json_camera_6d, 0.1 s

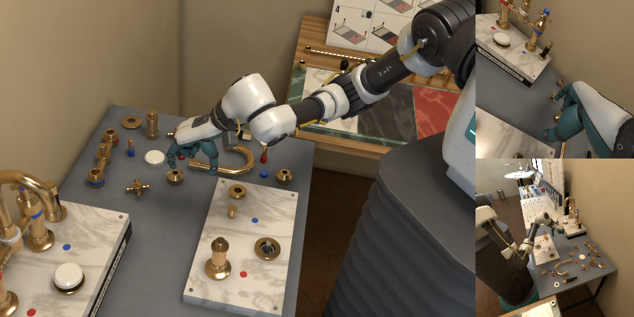R -96 18 1081, -8 73 68, -98 -17 7, 47, tips 15 4 125, 15 88 126, 6 44 74, -10 40 66, -22 39 59. Base. Camera 938, 8 -72 -69
{"arm": {"position": [-0.096, 0.018, 1.081], "rotation": [-0.169, 0.665, -0.728, -0.982, -0.174, 0.069], "gripper": 0.047, "thumb": [0.015, 0.004, 0.125], "index": [0.015, 0.088, 0.126], "middle": [0.006, 0.044, 0.074], "ring": [-0.010, 0.040, 0.066], "little": [-0.022, 0.039, 0.059]}, "base": [0.000, 0.000, 0.000]}

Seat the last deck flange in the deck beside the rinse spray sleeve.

{"arm": {"position": [-0.140, -0.006, 1.099], "rotation": [-0.288, 0.644, -0.709, -0.954, -0.254, 0.156], "gripper": 0.041, "thumb": [0.015, 0.008, 0.125], "index": [0.015, 0.086, 0.126], "middle": [0.006, 0.044, 0.075], "ring": [-0.010, 0.041, 0.066], "little": [-0.022, 0.039, 0.060]}, "base": [0.000, 0.000, 0.000]}
